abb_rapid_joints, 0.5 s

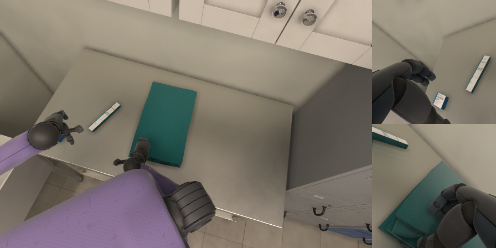R joints -4 13 -29 120 -33 -92 66, 367 -225 32, 9 -7 -99, 75 -65 11, 41, tips 17 10 106, 26 67 107, 7 67 107. L joints 83 11 -78 101 46 -99 82, 477 -11 277, 0 0 -100, -100 0 0, 83, tips 17 11 104, 26 -92 107, 7 -92 107. Torso joints 489. Camera 20 -188 1034, 34 -26 -91, -48 -87 7
T_ROB_R: MoveAbsJ [-4.2,12.7,-28.5,119.9,-32.7,-92.5,66.0], vmax, fine, tool0;
T_ROB_R: g_MoveTo 41.1;
T_ROB_R: Set_thumb [16.8,10.1,105.8];
T_ROB_R: Set_index [26.3,66.9,106.9];
T_ROB_R: Set_middle [7.2,66.9,106.9];
T_ROB_L: MoveAbsJ [82.6,11.2,-77.8,101.3,45.8,-98.6,81.6], vmax, fine, tool0;
T_ROB_L: g_MoveTo 82.6;
T_ROB_L: Set_thumb [16.8,10.8,104.2];
T_ROB_L: Set_index [26.3,-91.8,106.5];
T_ROB_L: Set_middle [7.2,-91.8,106.5];
Set_torso [488.5];

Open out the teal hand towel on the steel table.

T_ROB_R: MoveAbsJ [-3.6,13.0,-27.8,119.5,-31.8,-92.2,65.6], vmax, fine, tool0;
T_ROB_R: g_MoveTo 22.8;
T_ROB_R: Set_thumb [16.8,18.3,105.8];
T_ROB_R: Set_index [26.3,55.3,106.9];
T_ROB_R: Set_middle [7.2,55.3,106.9];
